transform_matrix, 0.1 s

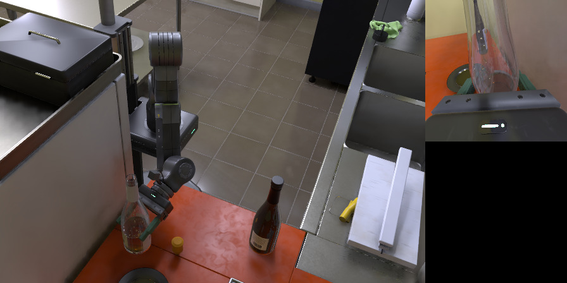R 296 -616 104, -21 -92 -34, -97 23 0, 79. Camera 733 -1199 1106, -26 69 -68, 91 40 7
matrix: -0.077 -0.974 -0.212 0.296 -0.330 0.225 -0.917 -0.616 0.941 -0.001 -0.339 0.104; gripper: 0.079

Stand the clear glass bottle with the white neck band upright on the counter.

matrix: -0.076 -0.974 -0.213 0.295 -0.332 0.227 -0.916 -0.616 0.940 0.001 -0.340 0.095; gripper: 0.069
